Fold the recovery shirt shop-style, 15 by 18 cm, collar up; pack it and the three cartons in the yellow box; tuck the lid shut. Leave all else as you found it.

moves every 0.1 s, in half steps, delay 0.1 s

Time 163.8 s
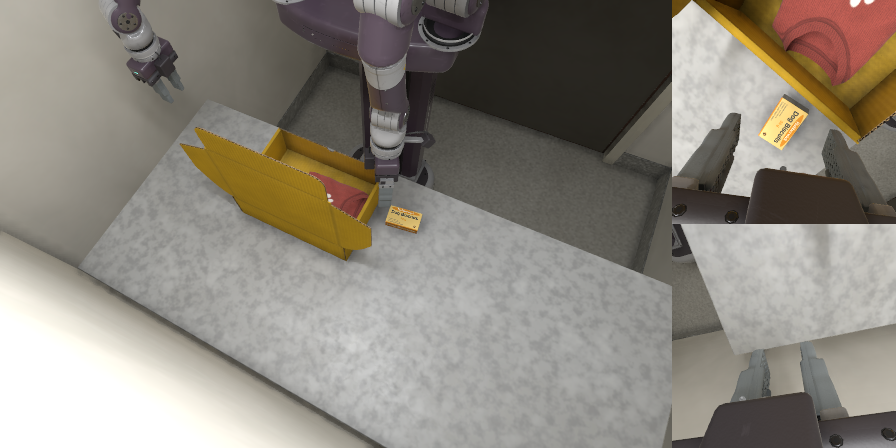C565 R391696431501600500449501414031e424582453 L514724373496598480500520598077e517598383

L540516497506520494500
L532520504506518496500
L526526504508516495500
L520530503510514497500
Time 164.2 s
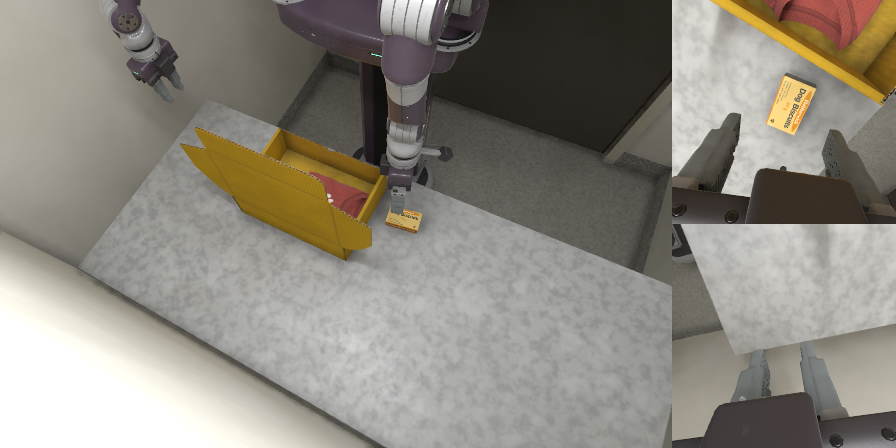C565 R391696431501600500449501414031e424582453 L523728371497599486519514597077e524601377

L514534501510514497500
L510536497510512497500
L508534495510510497500
L506528496508508497500
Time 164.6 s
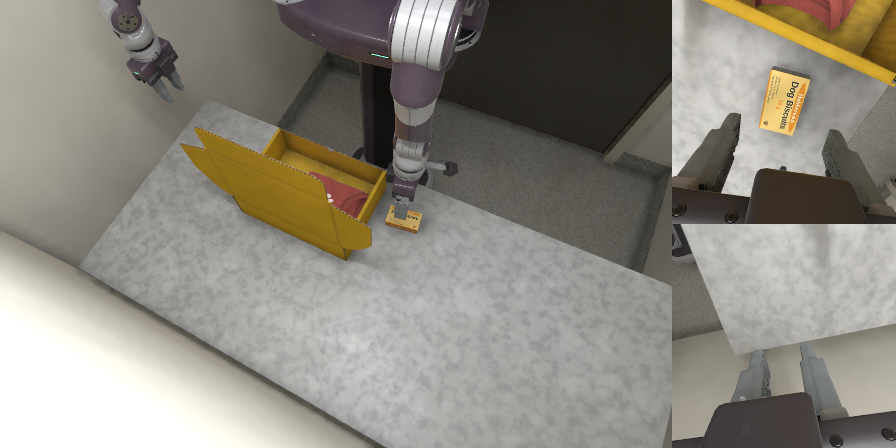C565 R391696431501600500449501414031e424582453 L526736371499600494530506595077e526609372

L504524496506506500500
L502518498504504500500
L502510500504502500500
L502504500
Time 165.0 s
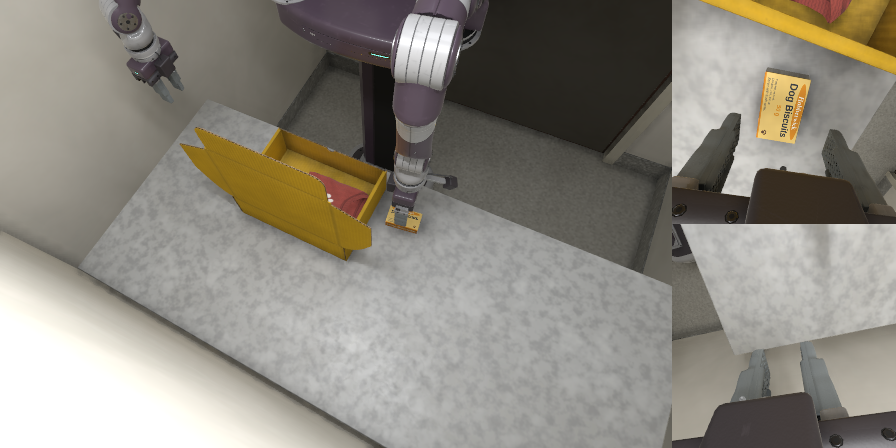C565 R391696431501600500449501414031e424582453 L527742370500600499534501594077e527614369

L502502502
hold
hold
L500504502
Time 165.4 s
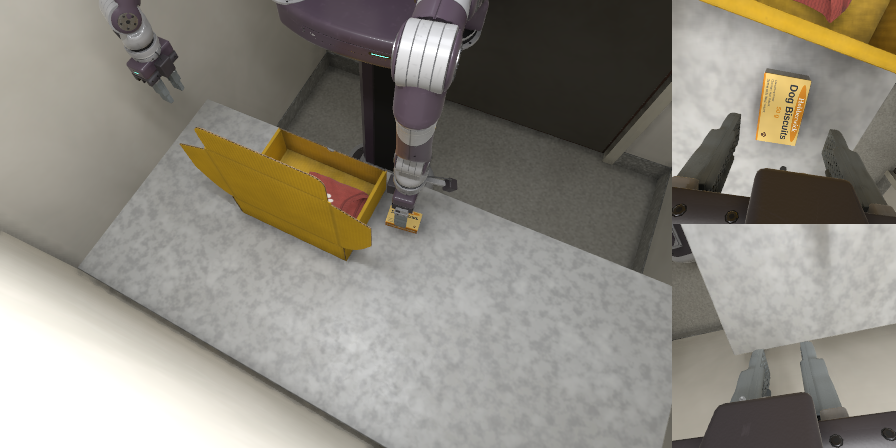C565 R391696431501600500449501414031e424582453 L527742370500600500535500594077e527615368

L500512502
L502520502
L502528502500500500503
L502532502
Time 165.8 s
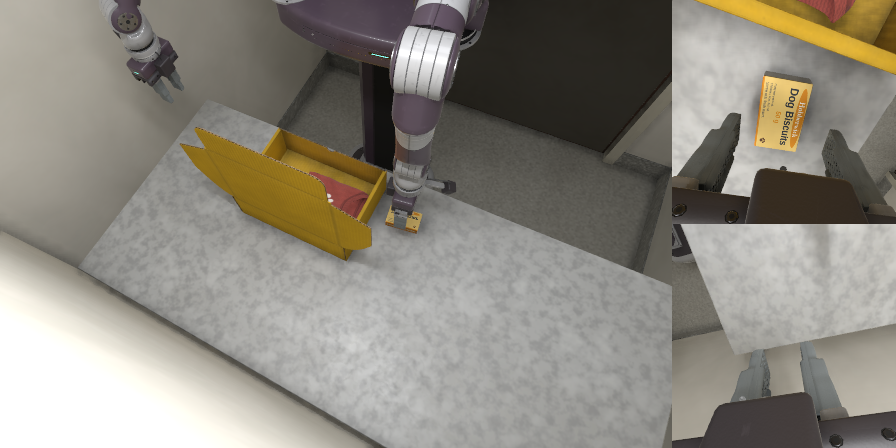C565 R391696431501600500449501414031e424582453 L527746370500600501535500594078e527618368

L500532500498500500497
L500532500
L502530502500498500497
L502522502
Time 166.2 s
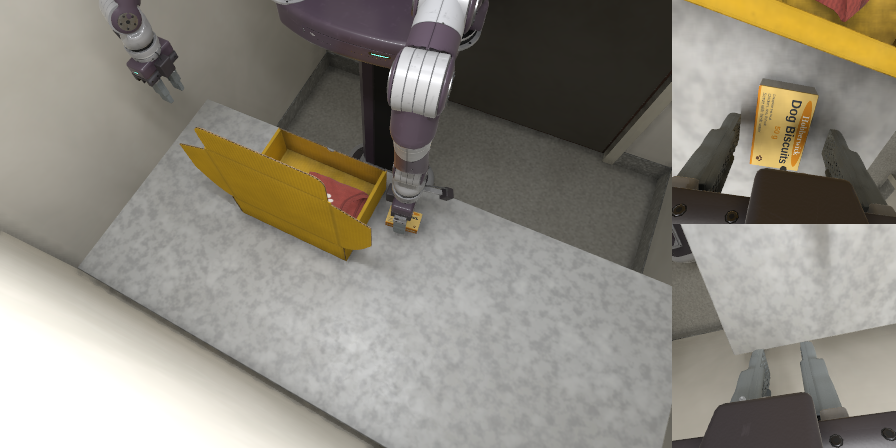C565 R391696431501600500449501414031e424582453 L527754370500600500534500594074e526626366

L500514500
hold
hold
L500498502500500500497
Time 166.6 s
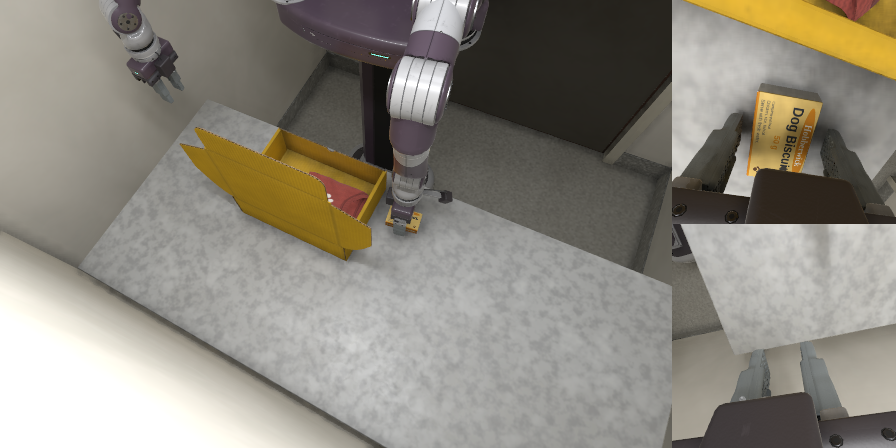C565 R391696431501600500449501414031e424582453 L527757370500600500534500594074e526630365

hold
L502498502500500500497
hold
L502500500498500500497
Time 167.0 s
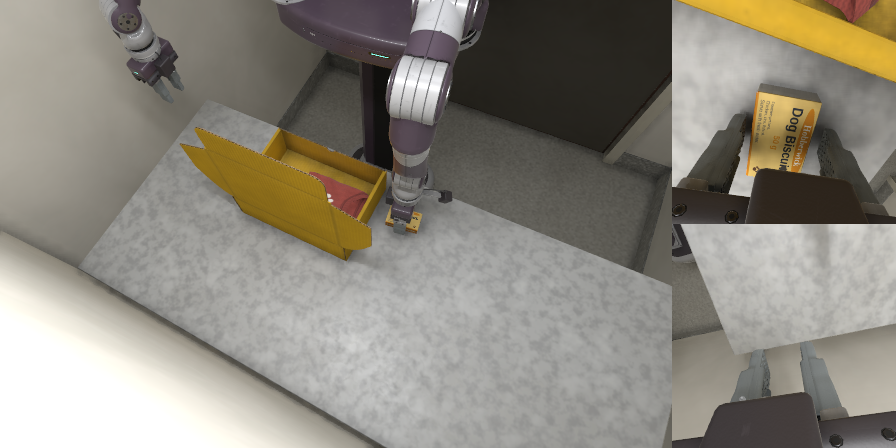C565 R391696431501600500449501414031e424582453 L527756370500600501534499594068e526629365

hold
L500498502500500500497
hold
L502498502500500500497
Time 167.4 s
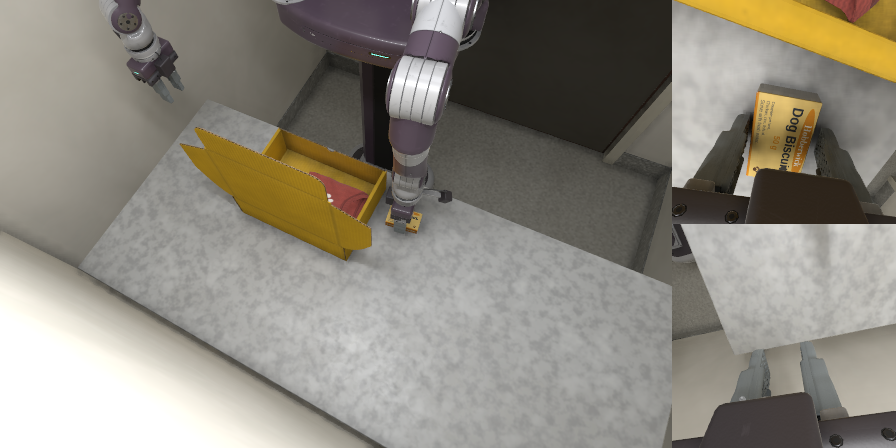C565 R391696431501600500449501414031e424582453 L527756370500600500534500594062e526630366

hold
L502500500500500500497
hold
L500498502500500500497
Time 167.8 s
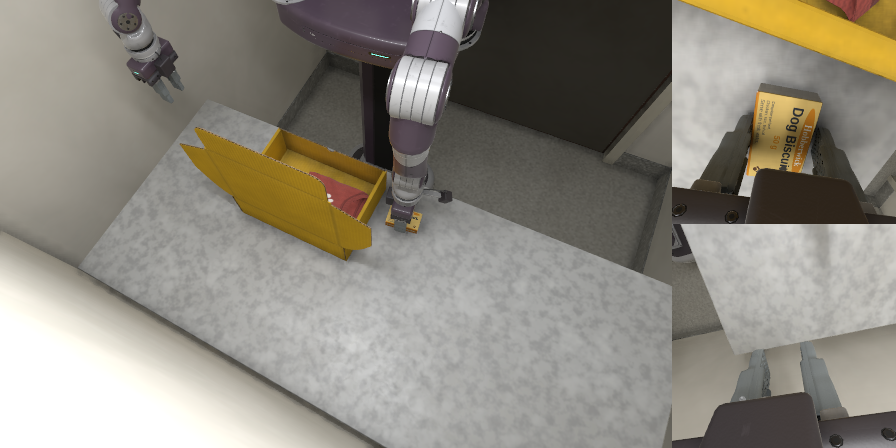C565 R391696431501600500449501414031e424582453 L527757370500600500534500594056e526630365

hold
L502498502500500500497
hold
L502498500500500502497
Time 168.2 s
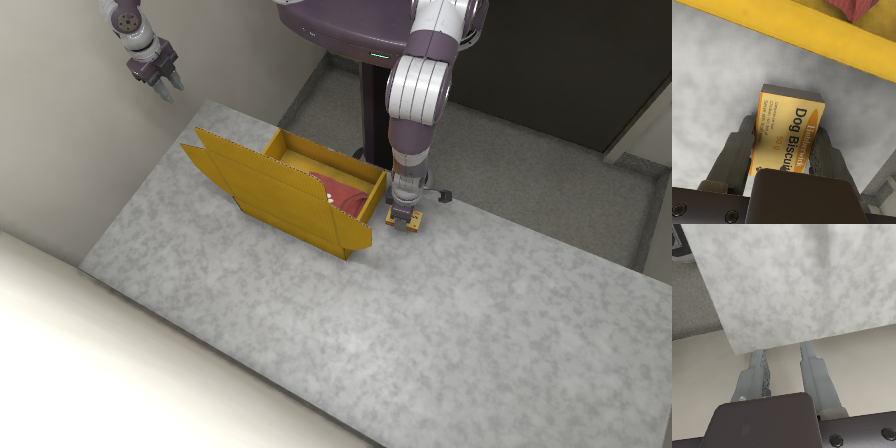C565 R391696431501600500449501414031e424582453 L527756370500600500534500594050e526629366

hold
L500500502
L500500502
hold
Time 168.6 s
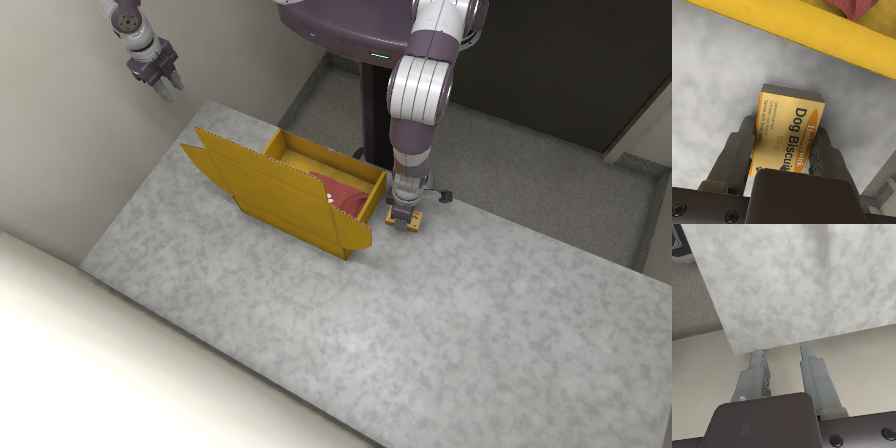C565 R391696431501600500449501414031e424582453 L527756370500600500534500594050e526629365

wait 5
L500496502
L500492502
L502484502
L502476502
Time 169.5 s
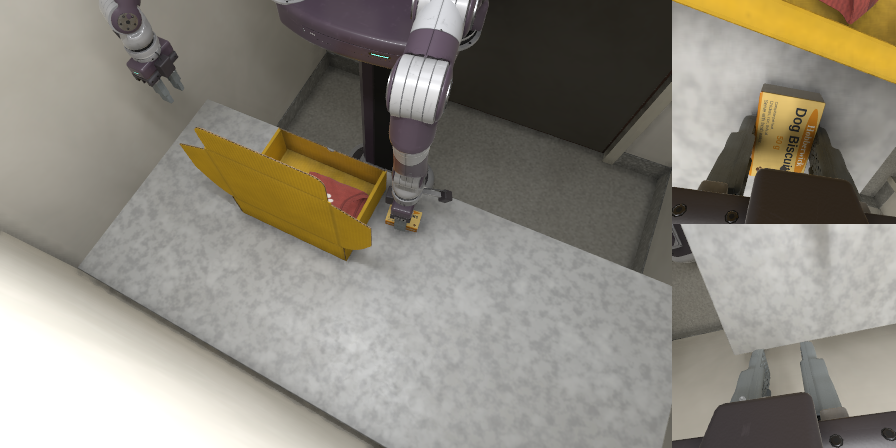C565 R391696431501600500449501414031e424582453 L527755370500600500534500594050e526629366

L500468504
L500460504
L500452504
L496446506
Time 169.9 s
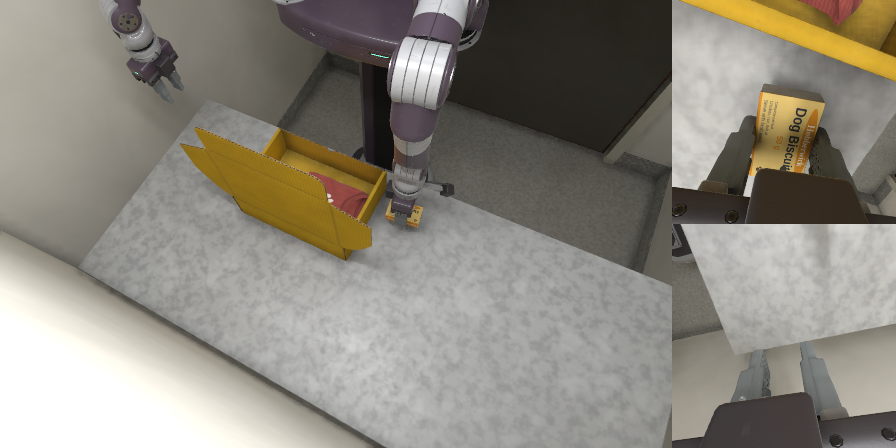C565 R391696431501600500449501414031e424582453 L527748370500600500534500594050e526622367

L491436509500502500500
L483430511
L475432516500502500500
L469442518500504500500
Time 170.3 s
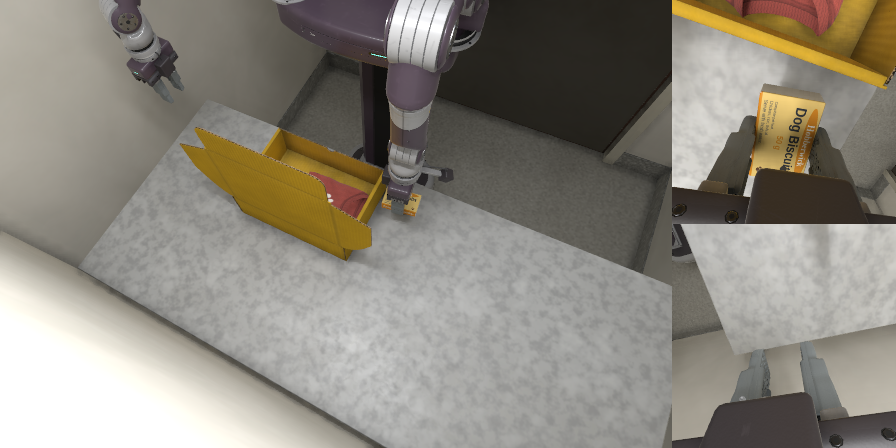C565 R391696431501600500449501414031e424582453 L524734372500600500535501594050e525608372

L464460523502504500500
L460476525502504500500
L454486527
L448490534500504500500
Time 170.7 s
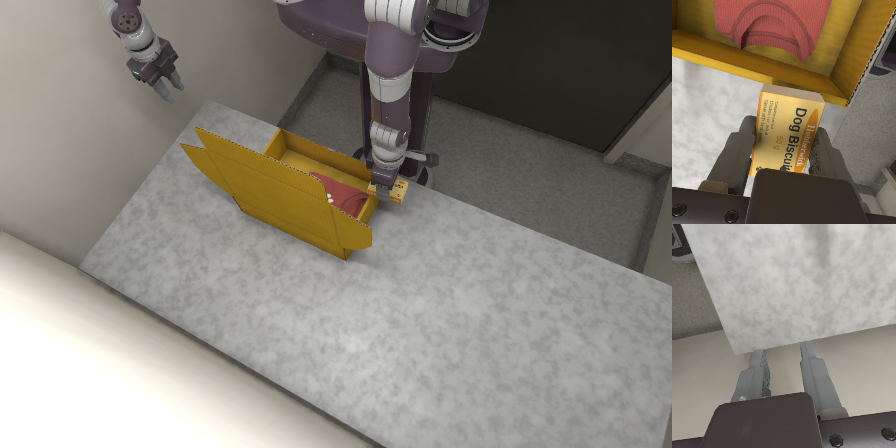C565 R391696431501600500449501414031e424582453 L515726377500600500537500593050e519599381

L442490536500504500500
L438492537500504500500
L438494537500504500500
Re500498500 L438496537500504500500e463502549
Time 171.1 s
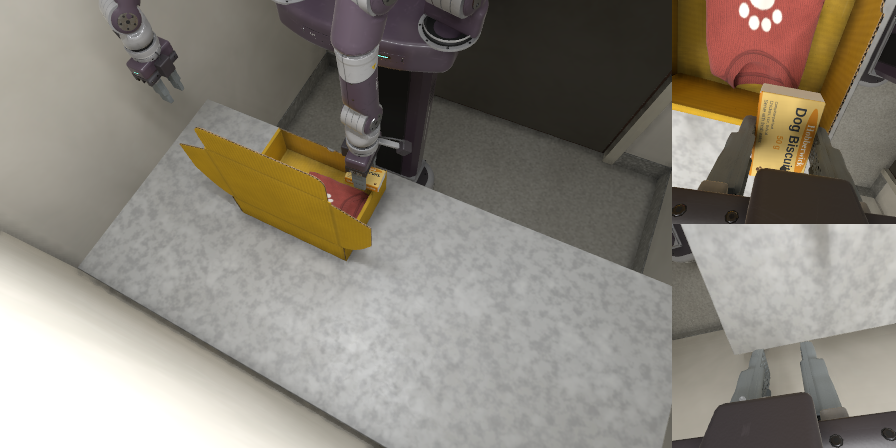C565 R391696431501600500449501414031e424582453 L501724385500600500540500592050e508597389

L438498535e465504547
Re500500500 L438498535500504500500e465506545
L436500537500504502500
L435504539500504502500
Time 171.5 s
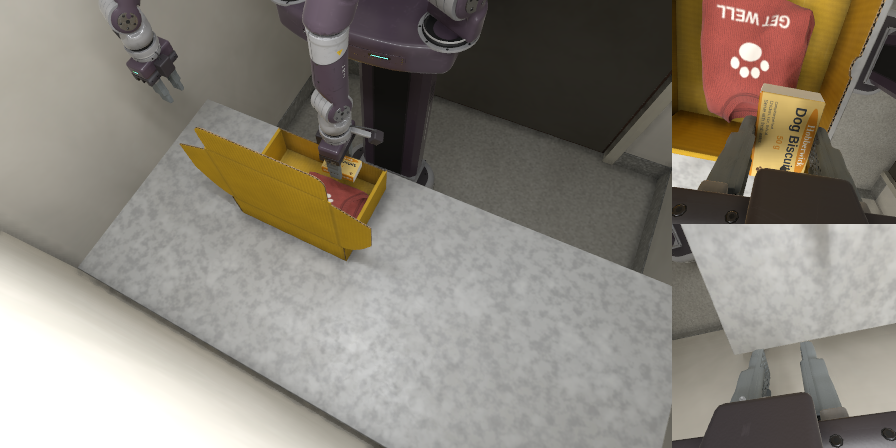C565 R391696431501600500449501414031e424582453 L488724392501600500543500590050e500598399

L437510541
L437512539500504502500
L440512536
L444512534502504502500
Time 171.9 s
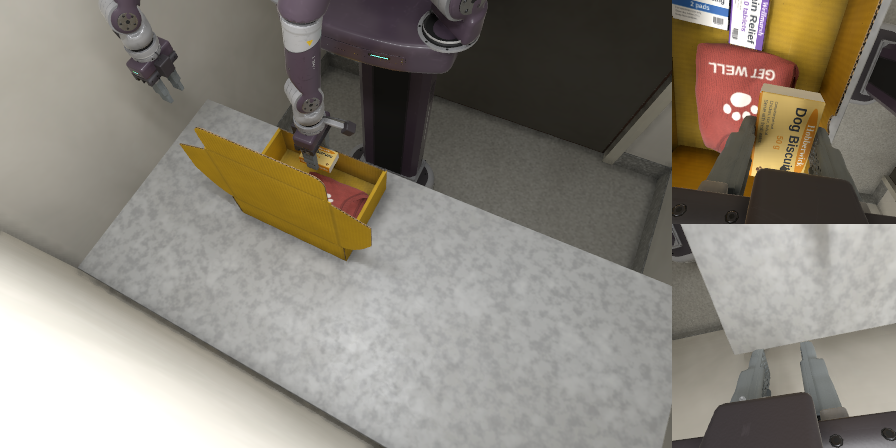C565 R390696431501600500449501414031e424582453 L473726401500600500545500589050e492601408

L450514532
L454518527500504502500
L460524523
L465534519
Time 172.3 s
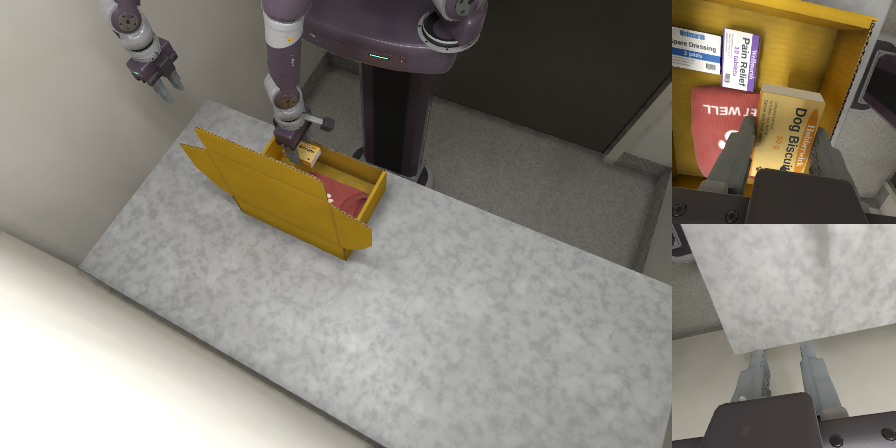C565 R391696431501600500449501414031e424582453 L462730407500600500547500588050e486606414

L473550514
L477564514
L485564509
L492556507
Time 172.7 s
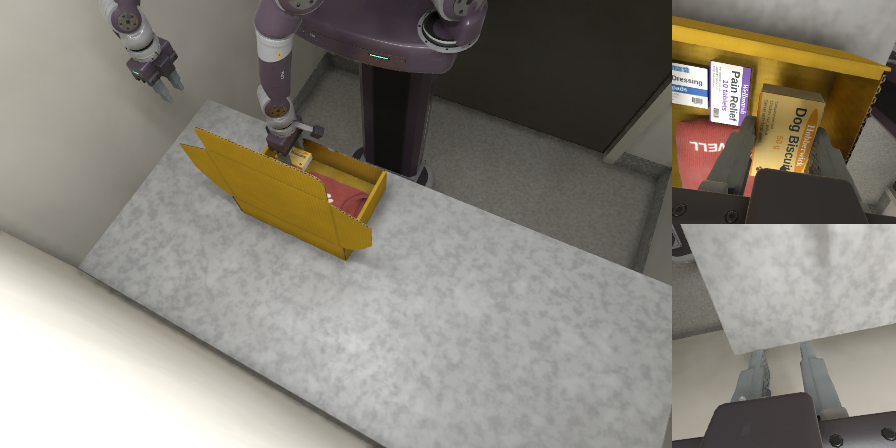C565 R391696431501600500449501414031e424582453 L456742410500600500547500588050e480617417

L496548504
L500542502
L502532502
L502524502
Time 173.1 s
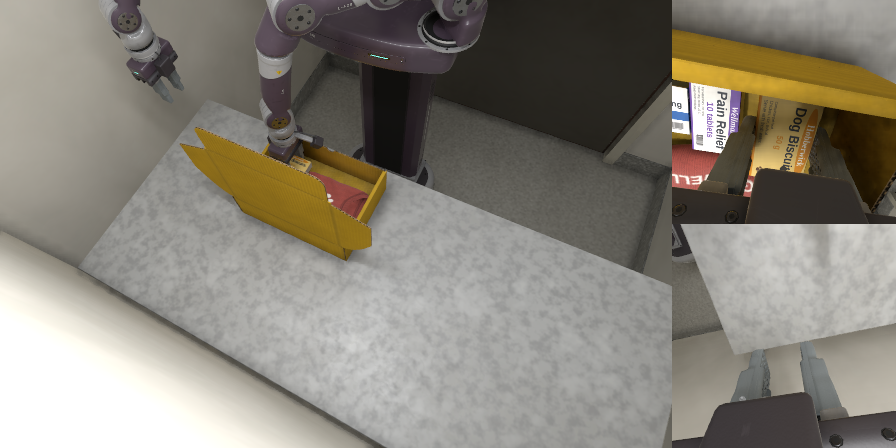C565 R391696431501600500449501414031e424582453 L455752411500600500547500588050e477628417

L502514500
L504508500
hold
L502500502
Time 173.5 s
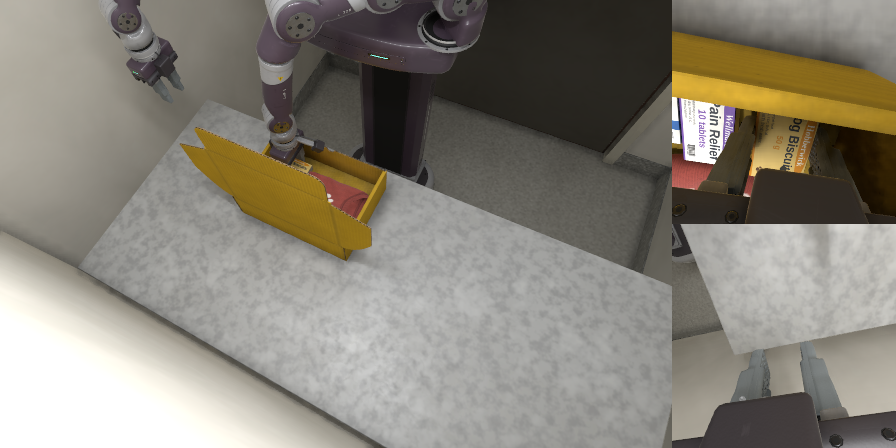C565 R391696431501600500449501414031e424582453 L455755411500600500547500588050e476632417

hold
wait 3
L504498500
hold
hold
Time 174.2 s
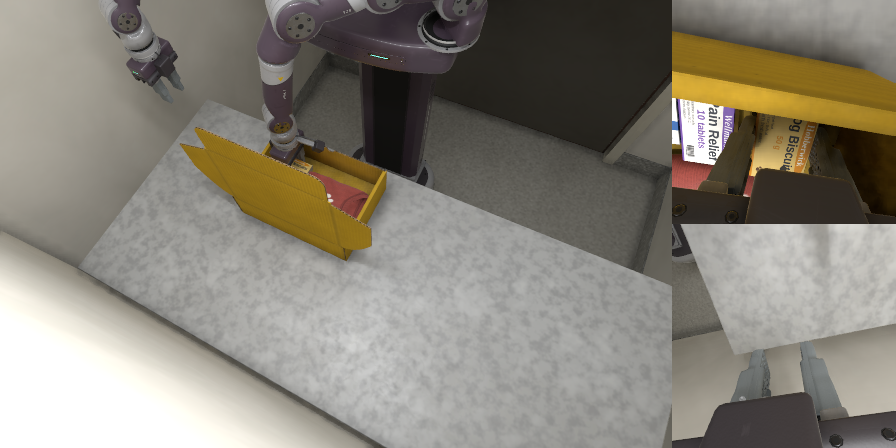C565 R391696431501600500449501414031e424582453 L455756411500600500547500588050e476632417

hold
R502498500 L502498502500500500508
R502496498 L502496500
R501496492 L502492500
R499496488498498502500 L504488500
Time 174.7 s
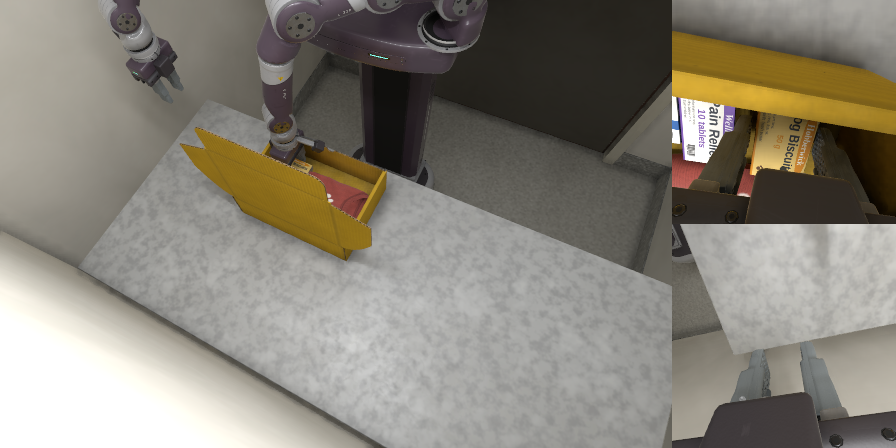C565 R390696430501600500449501414031e424582453 L455755410500600500547500588058e476632417

R499496484 L504480502
R499494482 L502472502
R496494478 L502462502
R496494472500498500500 L504452500500500500504
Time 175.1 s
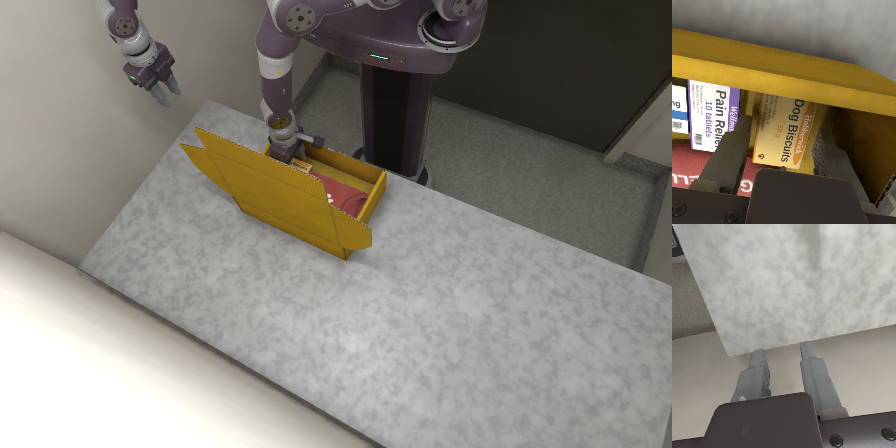C565 R389696426500600500450500413031e424583451 L455750411500600500547500588058e477628417

R498496470 L508444495
R498494470 L510438493500500500505
R498494470 L517438489
R502494472500498500500 L525438482500500498505
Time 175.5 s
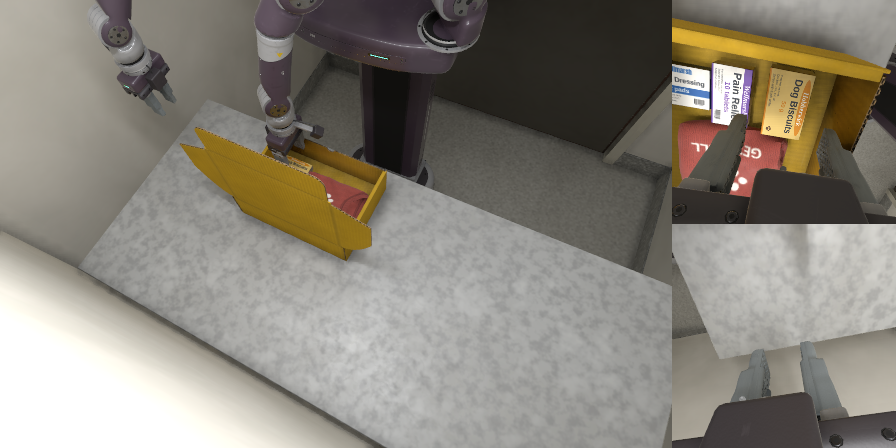C565 R388695420500600500451500413031e424585448 L456738409499600500547500588067e480617417

R504494474 L530440474
R504496474 L536444469500500500504
R504496474498498500500 L538452469
R504494474 L538456469500500498503
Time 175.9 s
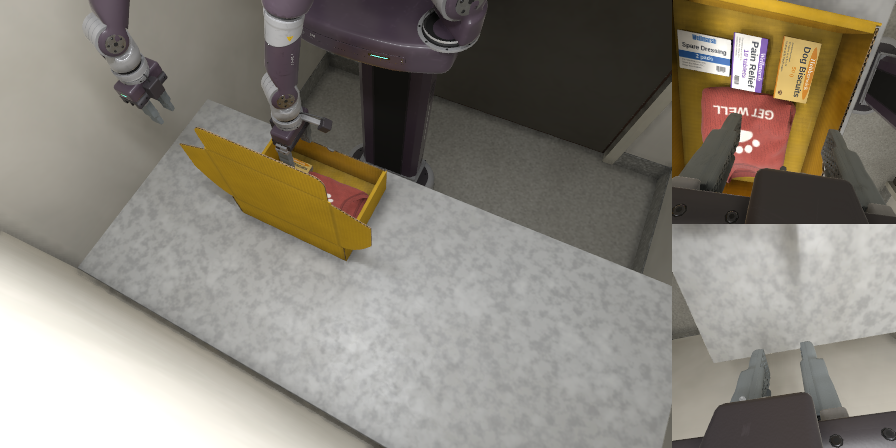C565 R388694413500600500452501412031e424586445 L463725403499600500547501588076e487604414

R506494473 L540460469
R506496473 L542462467
R506498473 L544464465
R508498473 L543464463500500500505
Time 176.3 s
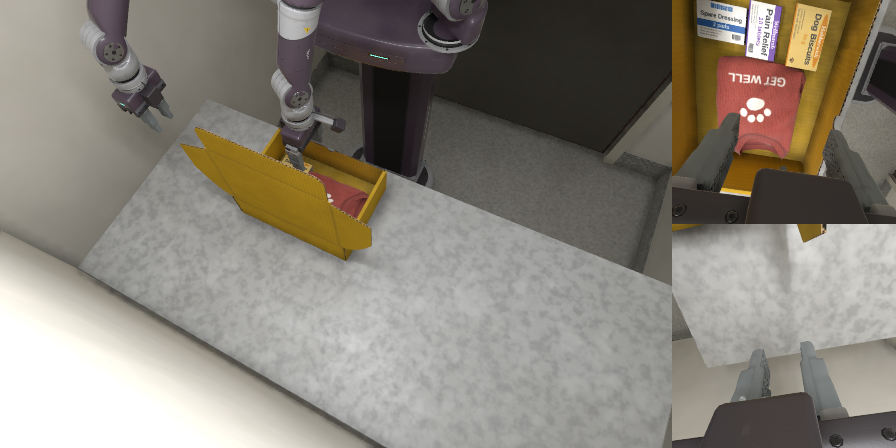C565 R389694407500600500452500412031e425587442 L471717396499600500547500588079e495596410

R512498473 L545468461
R514498475 L547472461500500498503
R514498475 L547474459
R516498477 L547476455
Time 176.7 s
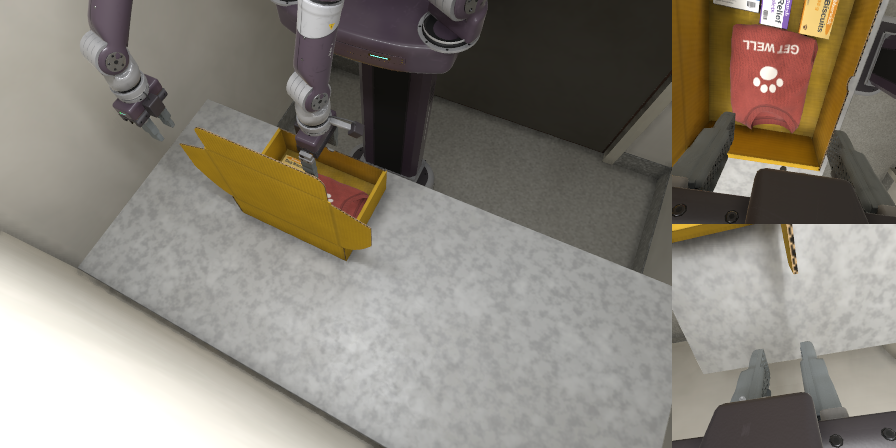C565 R391694401500600500452500412031e426589439 L481710388499600500547500588087e503590405

R517498479 L545482457
R515498481 L541488463500500500503
R511496485 L534492471
R507496489 L526494478498500498500
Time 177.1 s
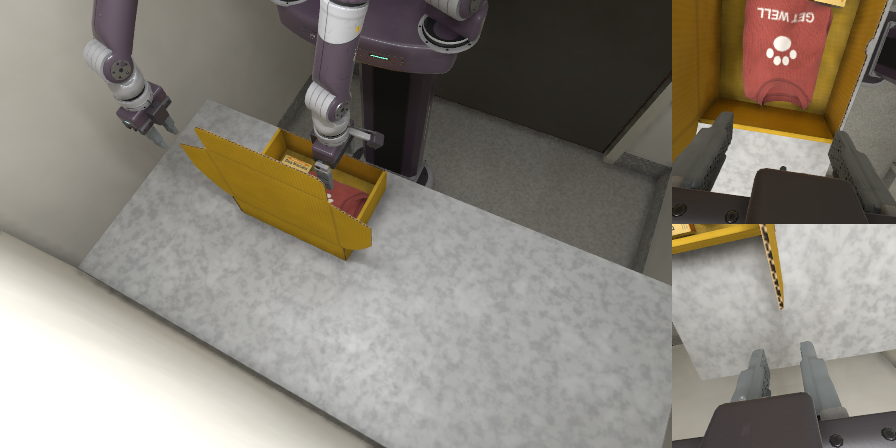C565 R393694396500600500452500412031e427590436 L489707379499600501547500588090e511587400

R506498494 L519496483
R504498498 L511498489
L506498496
hold
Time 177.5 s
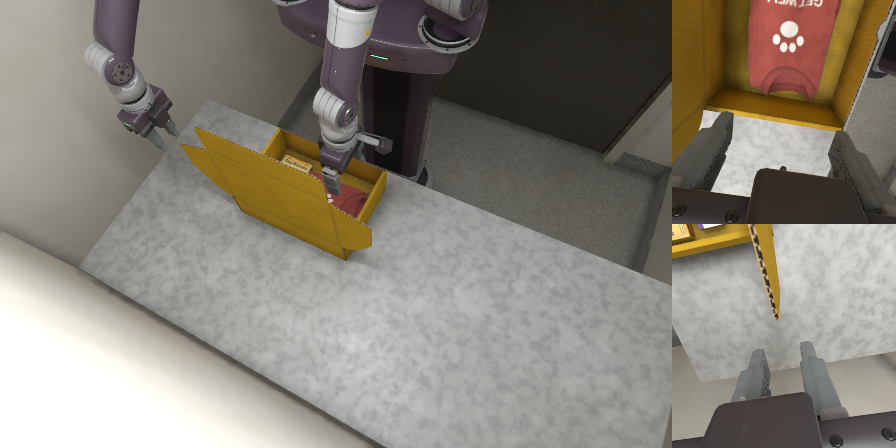C565 R394694395500600500452500412031e428590435 L493706375500600500548500588090e514586398

hold
L508496499500500500503
L516492493500500500497
L529488486
L543484479500500500497
